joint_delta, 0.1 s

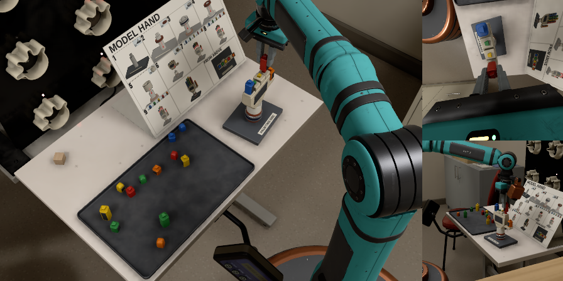R joints 51 -1 103 0 78 46, 427 -452 219, 0 0 -100, 99 -13 0, 19. Camera 155 405 1089, 26 -52 -81, -90 -44 -1

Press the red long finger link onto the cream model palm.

R500500501500499500492
